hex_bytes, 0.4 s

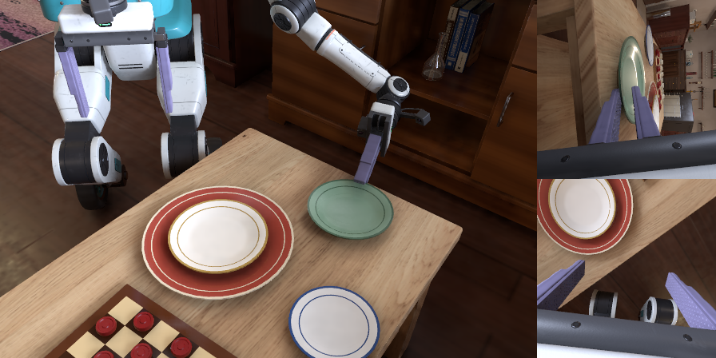R -236 437 697, 0 100 0, -99 0 -11, 128. L 197 661 765, -38 31 -87, -12 -95 -29, 18. Camera 1115, 0 65 76, 100 -1 0

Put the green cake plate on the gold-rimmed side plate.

800800800800800800000800800804800800800FF9
